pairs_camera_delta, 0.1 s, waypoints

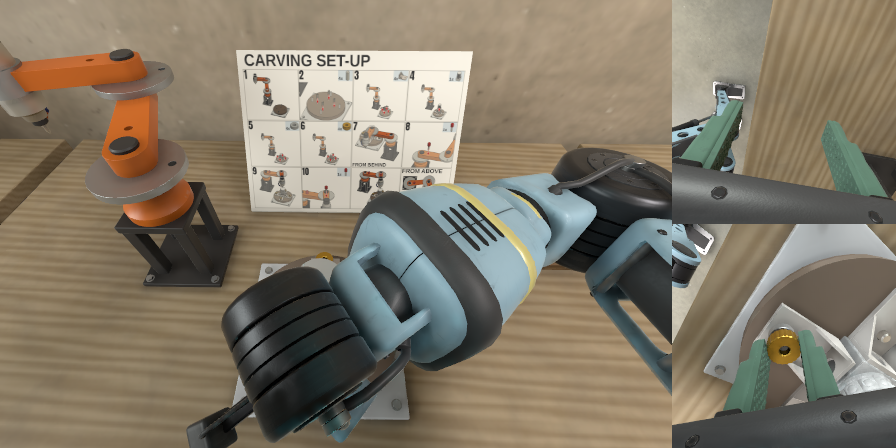R -21 181 349, 1 53 85, -74 -57 36, 26. L -480 128 232, -1 64 77, 2 -77 64, 68. Base. Head 0 50. Camera 467, 0 -64 -77

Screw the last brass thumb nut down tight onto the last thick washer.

R: position x=+1 y=+0 z=+0 rotation rx=+0.3 ry=-0.7 rz=-0.6 grip=+11 | L: position x=+0 y=+0 z=+0 | base forward=+0 left=+0 turn_left=+0.0 | head pan=+0.1 tilt=+0.0
